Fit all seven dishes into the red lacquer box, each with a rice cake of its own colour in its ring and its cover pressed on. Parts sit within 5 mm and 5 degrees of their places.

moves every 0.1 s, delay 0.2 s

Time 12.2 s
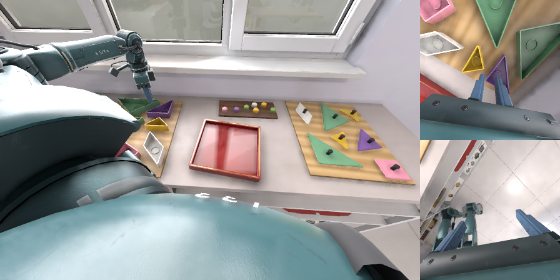C550 R613557217503600500575498434110e608535150 L433604391500600496464503593023e401539323 E540550

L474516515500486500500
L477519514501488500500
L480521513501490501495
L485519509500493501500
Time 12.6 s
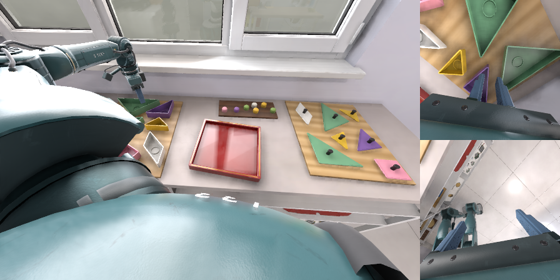C550 R613557217503600500575498434110e608535150 L420610399501600496445504583026e405541327 E540550

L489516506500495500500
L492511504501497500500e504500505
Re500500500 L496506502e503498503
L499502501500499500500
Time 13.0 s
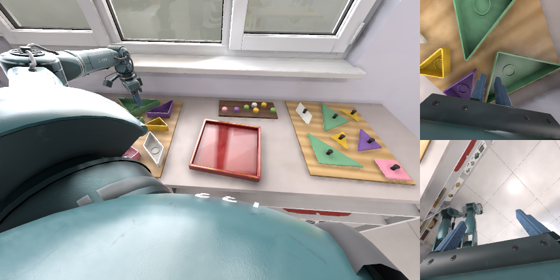C550 R613557217503600500575498434110e608535150 L414619403501600496436503577021e408543330 E540550

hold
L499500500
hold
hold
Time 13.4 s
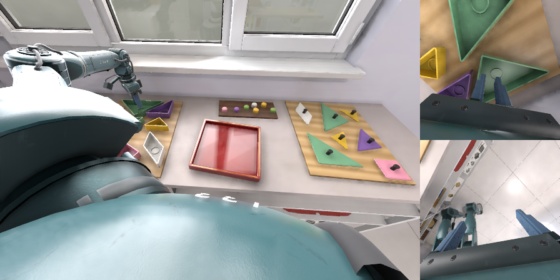C550 R613557217503600500575498434110e608535150 L413620403501600496435503576021e409542330 E540550

hold
L501500497500500500503
L502500493500500500497
L502500489
L503501487500500500496
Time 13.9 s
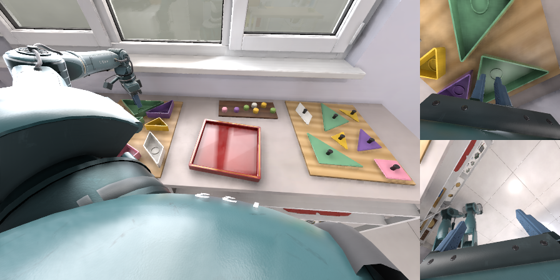C550 R613557217503600500575498434110e608535150 L414620402501600496435503576024e407542329 E540550

L504503487
L504505488
L503509492
L500513496
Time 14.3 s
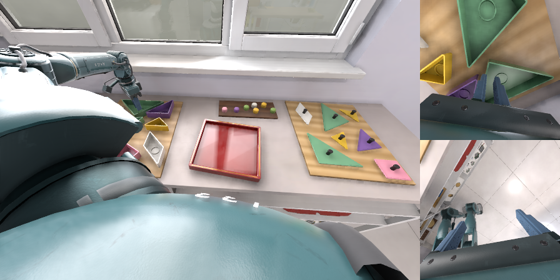C550 R613557217503600500575498434110e608536150 L415620397500600496435503576016e404541326 E540550

L500515498500501500500
L500514500
L500510500
L499506501
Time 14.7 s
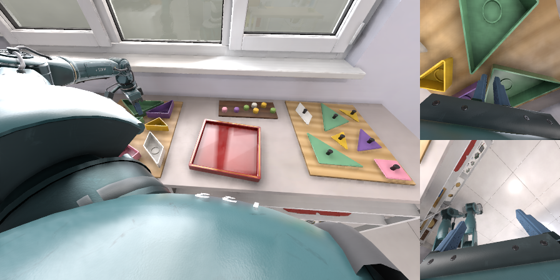C550 R613557217503600500575498434110e608535150 L415626395500600496436503577016e404542326 E540550

L499503500
hold
hold
hold
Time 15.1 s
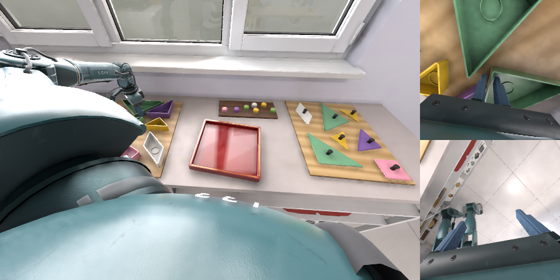C550 R613557217503600500575498434110e608535150 L415628395500600496436503577016e404542326 E540550

L500500500500500500484
hold
hold
hold
hold
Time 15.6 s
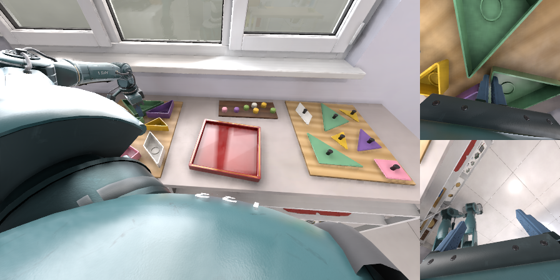C550 R613557217503600500575498434110e608535150 L415628395500600496436503577003e404542326 E540550

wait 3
L501498500
L501496500
L500491500
L499486500
L499481501
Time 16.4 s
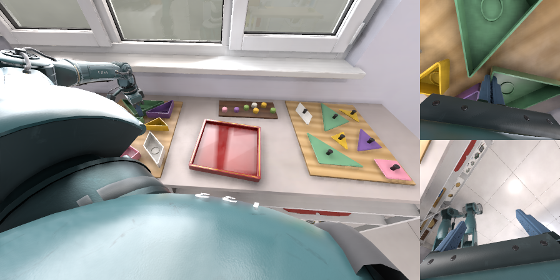C550 R613557217503600500575498434110e608535150 L415627395500600496436503577003e404542326 E540550

L500478501
L503479499
L507480497
L512483495
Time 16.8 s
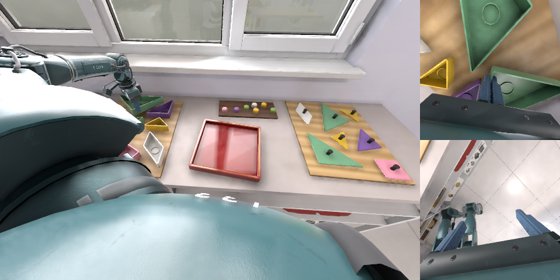C550 R613557217503600500575498434110e608535150 L415619395500600496436503577003e402541323 E540550

L519487493
L527492491500501500500
L531496489500502500500
L535498486
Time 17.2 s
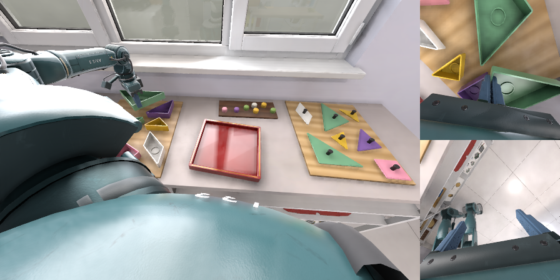C550 R613557217503600500575498434110e608535150 L422613392500600496436503577003e400540322 E540550

L536499485500501499500
L536500485500502499500
L535500486
L535500486500501500500
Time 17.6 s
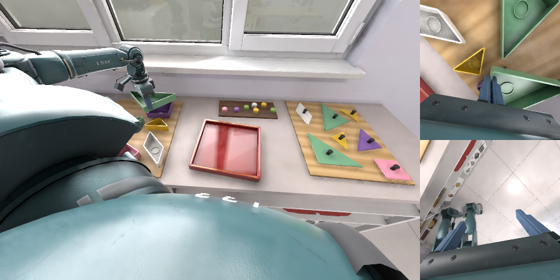C550 R613557217503600500575498434110e608536150 L437612386500600496438503578003e400540322 E540550

L535500486500502500500
L537500486
L538499486501501500500
L538500486500502500500
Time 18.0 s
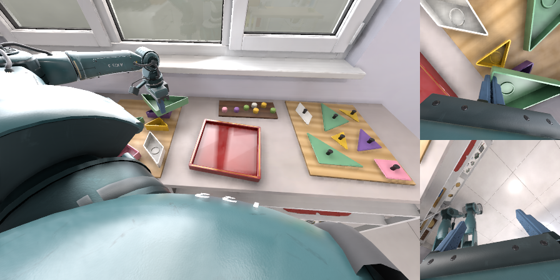C550 R613557217503600500575498434110e608536150 L453612380500600496440503580003e403540325 E540550

L536501487500502500500
Re500501500 L536500487e516500514
L537499487500501499500e518498515
L538499487500502499500
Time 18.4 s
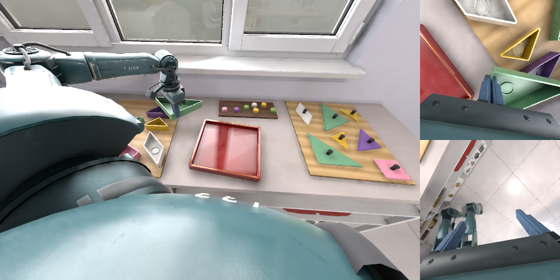C550 R613557217503600500575498434110e608536150 L467612375500600496441503581003e408542330 E540550

L538501486500502500500
L538500487
L537500487500502500500
L536501486
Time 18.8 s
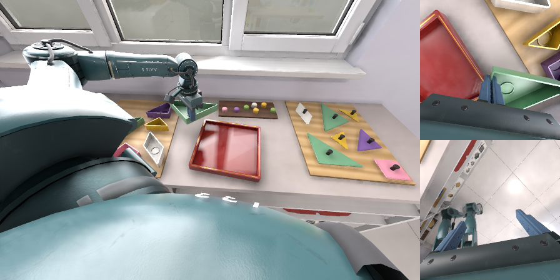C550 R613557217503600500575498434110e608536150 L486613368500600496443503582003e419542338 E540550

L535501487501502500500
L534501487
L534500486500501499500e528499511
Re500500500 L532501487500501499500
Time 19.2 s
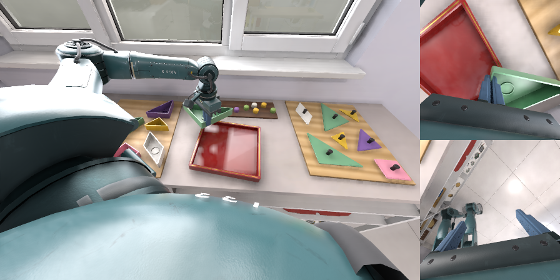C550 R613557217503600500575498434110e608536150 L502613362500600497446502584003e431544344 E540550

L530501488
L525505489500501500500
L521509491
L517510493
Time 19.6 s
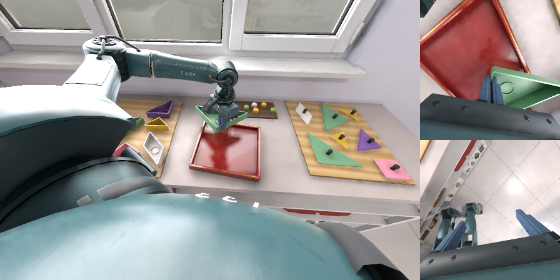C550 R613557217503600500575498434110e608536151 L515614357500600496446503584003e442543347 E540550

L513510494
L510509495
L508508496
L505505498
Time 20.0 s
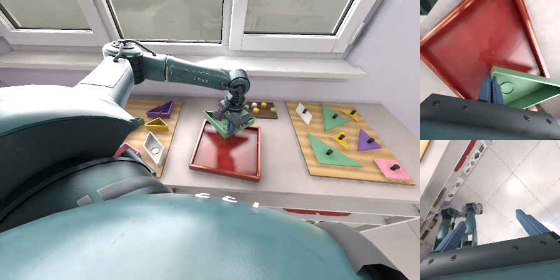C550 R613557217503600500575498434110e608536150 L522618353500600496447503585003e449546348 E540550

L503502499
L501501499
hold
hold
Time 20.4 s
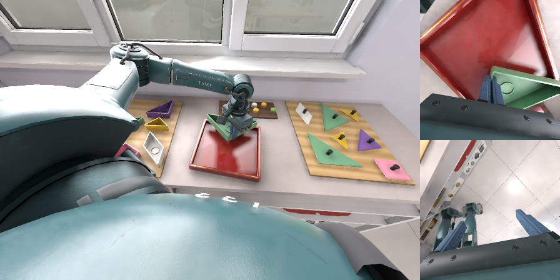C550 R613557217503600500575498434110e608536150 L524620353500600496447503585003e450547348 E540550

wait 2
L501501500
L501503500
L501505499
L501507499
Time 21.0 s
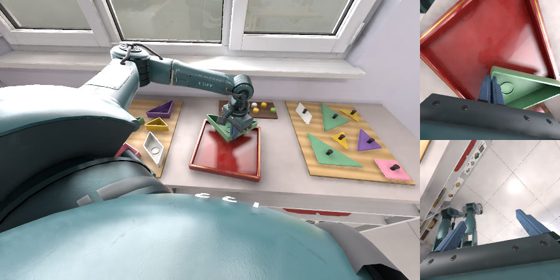C550 R613557217503600500575498434110e608536150 L525621353500600496447503585003e450547348 E540550

L501508501
L501508502
L501506502
L501505502
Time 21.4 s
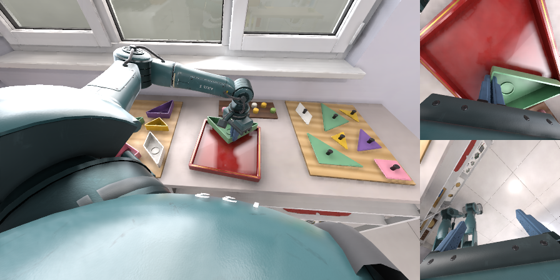C550 R613557217503600500575498434110e608536150 L525624352500600496447503585003e451548348 E540550

L501504501
hold
L500500500501500500500
hold
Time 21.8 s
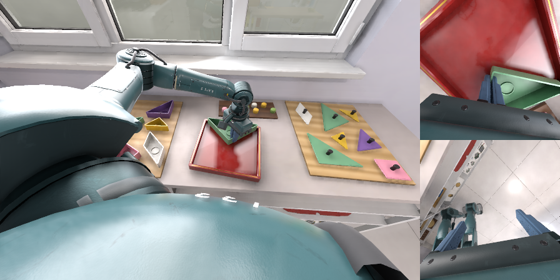C550 R613557217503600500575498434110e608536150 L525627353500600496447503585003e452549348 E540550

hold
L500500501
hold
L500502500
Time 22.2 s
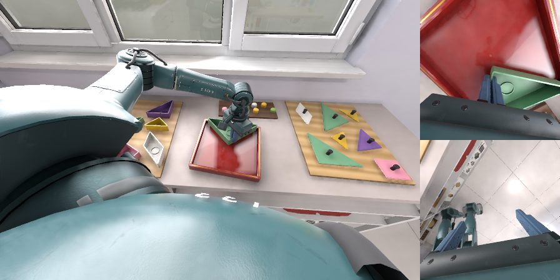C550 R613557217503600500575498434110e608536150 L525627353500600497447503585003e452549348 E540550

L500502500
L499502500
hold
hold
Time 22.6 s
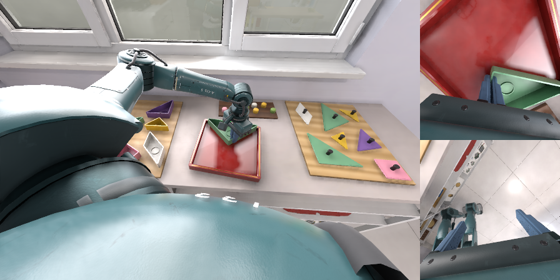C550 R613557217503600500575498434110e608536150 L525628353500600497447503585003e452550348 E540550

hold
hold
L500500500500500500516
hold
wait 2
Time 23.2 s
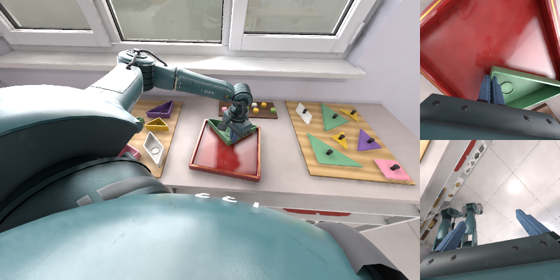C550 R613557217503600500575498434110e608536150 L525628353500600497447503585012e452550348 E540550

hold
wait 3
L500498500
L500495500
L500489501
